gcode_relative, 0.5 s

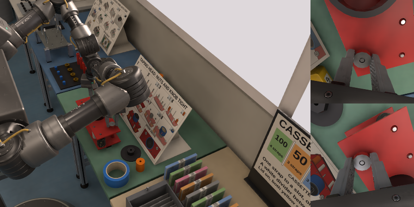R 457 -22 103, 0 1 -100, -97 25 0, 26. L 455 167 103, 0 0 -100, -86 51 0, 26. Camera 105 -903 1064, 40 63 -66, 87 -49 6

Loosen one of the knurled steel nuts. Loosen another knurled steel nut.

T1 G91 G1 X0.9 Y-1.0 Z0.2 A-0.1 B-0.4 C63.5 S0.3
T2 G91 G1 X-0.6 Y-0.4 Z0.2 A0.0 B0.0 C64.0 S0.0
